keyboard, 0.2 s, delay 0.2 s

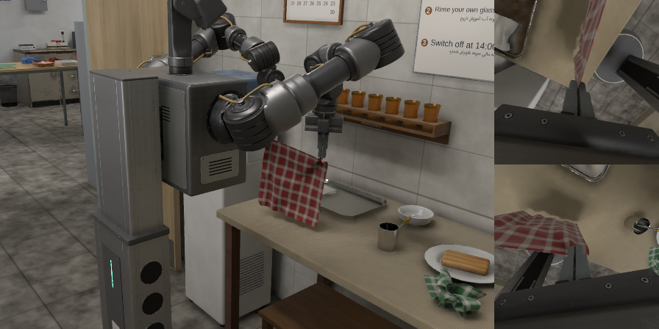R 240 423 1440, 0 100 0, 98 0 -22, 1. L 79 423 1555, 0 100 0, -58 0 -81, 2. Base. Camera 689, 1 31 95, 100 -2 0

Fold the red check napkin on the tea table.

R> a3 s3 x1 L> a2 s2 e1 z3
